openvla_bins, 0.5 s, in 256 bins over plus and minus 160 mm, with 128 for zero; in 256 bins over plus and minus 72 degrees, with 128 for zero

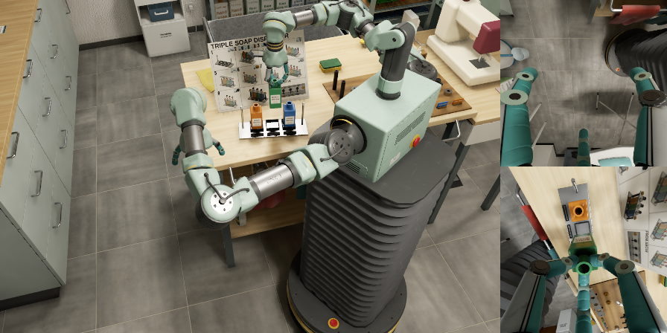R 96 -328 1631, 5 67 74, 59 -62 52, 17, tips 0 -17 146, 15 8 146, -13 8 145. L -146 -1 1248, 4 67 74, 72 -53 44, 142, tips 0 82 147, 71 -41 147, -71 -41 147. Base. Camera 1231, -4 -67 -74

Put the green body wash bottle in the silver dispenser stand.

128 165 167 128 128 127 3 128 128 128 128 128 128 128 128 128 128 128 128 128 128 128 255 128 128 128 128 128 128 128 128 128 128 128 128
